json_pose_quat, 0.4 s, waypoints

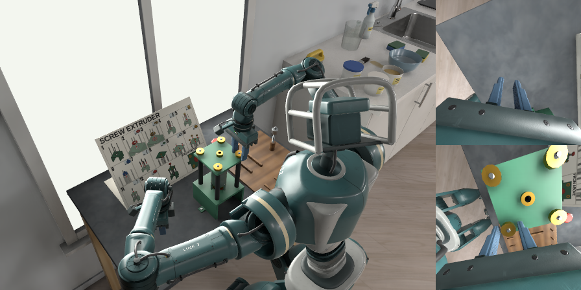R 331 21 253, 1 0 -100, 100 -5 1, 38. L 352 340 84, 1 0 -100, 84 -54 1, 22. Base. Camera -268 654 1090, 55 -49 -68, -65 -76 2
{"right": {"position": [0.331, 0.021, 0.253], "rotation": [0.001, 0.723, 0.691, 0.003], "gripper": 0.038}, "left": {"position": [0.352, 0.340, 0.084], "rotation": [0.004, 0.878, 0.478, 0.006], "gripper": 0.022}, "base": [0.000, 0.000, 0.000]}

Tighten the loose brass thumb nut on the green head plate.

{"right": {"position": [0.332, 0.022, 0.252], "rotation": [0.001, 0.375, 0.927, 0.001]}, "left": {"position": [0.353, 0.340, 0.085], "rotation": [0.005, 0.879, 0.478, 0.003]}, "base": [0.000, 0.001, 0.000]}
